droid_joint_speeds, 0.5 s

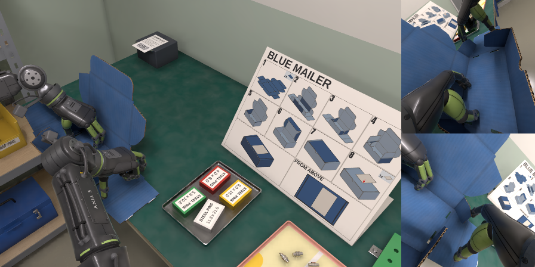R joints 35 31 -49 110 11 -91 64, 501 -159 838, 6 -1 -100, 97 -25 6, 96, tips 15 -10 124, 24 102 126, 6 103 126, -10 40 66, -21 39 60. L joints 58 13 -53 54 77 -66 -51, 584 34 817, 1 0 -100, -24 97 -1, 58, tips 15 -8 124, 24 -79 125, 7 -81 125, -10 -41 61, -22 -40 55. Torso joints 413. Base. Camera 106 -575 1506, 65 32 -69, 44 -90 0

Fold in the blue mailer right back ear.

[0.03, -0.02, -0.08, 0.13, 0.05, 0.11, -0.19, 0.00, 0.000, 0.000, 0.000, 0.000, 0.004, -0.001, 0.000, 0.000, 0.000, 0.000, 0.000, 0.000, 0.000, 0.000, 0.000, 0.00, 0.00, 0.00, 0.00, 0.00, 0.00, 0.00, 0.55, 0.000, 0.002, 0.000, 0.000, 0.000, 0.000, 0.000, 0.000, 0.000, 0.000, 0.000, 0.000, 0.000, 0.000, 0.000, 0.000, 0.000, 0.000, 0.000]
